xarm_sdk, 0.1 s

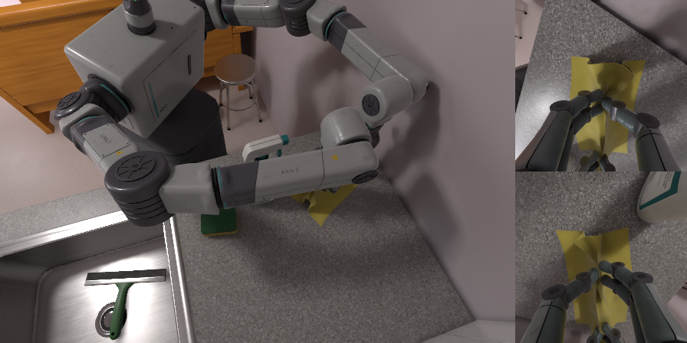R 666 -88 975, -1 0 -100, -95 32 1, 0, tips 0 -11 145, 12 5 146, -12 5 147. L 707 31 976, -3 1 -100, 94 -33 -3, 0, tips 0 9 145, 12 -4 146, -12 -3 146. Camera 664 -423 1602, -23 41 -88, 88 47 -1
right.set_servo_cartesian([666.4, -87.6, 975.3, 179.2, 0.0, -108.4])
right.set_gripper_position(0)
right.move_thumb(0.0, -10.7, 145.2)
right.move_index(11.5, 4.6, 146.2)
right.move_middle(-11.5, 5.5, 146.6)
left.set_servo_cartesian([707.1, 30.8, 975.8, -178.4, 0.1, 70.9])
left.set_gripper_position(0)
left.move_thumb(0.0, 9.4, 144.9)
left.move_index(11.5, -4.0, 146.4)
left.move_middle(-11.5, -3.3, 146.1)

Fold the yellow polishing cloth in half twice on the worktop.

right.set_servo_cartesian([666.4, -87.8, 974.8, 179.2, 0.0, -108.5])
right.move_thumb(0.0, 2.2, 139.5)
right.move_index(11.5, -5.2, 141.6)
right.move_middle(-11.5, -5.5, 141.8)
left.set_servo_cartesian([707.3, 31.4, 975.0, -178.4, 0.0, 71.0])
left.set_gripper_position(2)
left.move_thumb(0.0, -2.9, 139.3)
left.move_index(11.5, 5.7, 141.8)
left.move_middle(-11.5, 5.7, 141.7)
